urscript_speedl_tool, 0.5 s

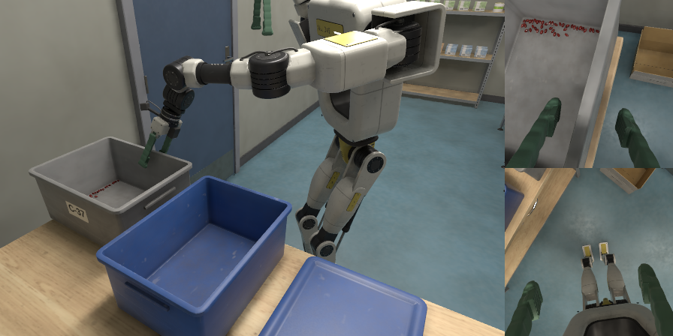R 30 139 1155, 0 100 0, -24 0 97, 124. L -336 537 999, -44 90 -5, 41 25 88, 72. Camera 680, 0 49 87, 100 -1 0

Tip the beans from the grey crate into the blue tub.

speedl(in_tool([0.000, 0.000, 0.000, 0.00, 0.00, 0.00]), a=5) # right
rq_move(0) # right
speedl(in_tool([0.001, 0.021, 0.086, 0.00, 0.00, 0.00]), a=5) # left
rq_move(106) # left
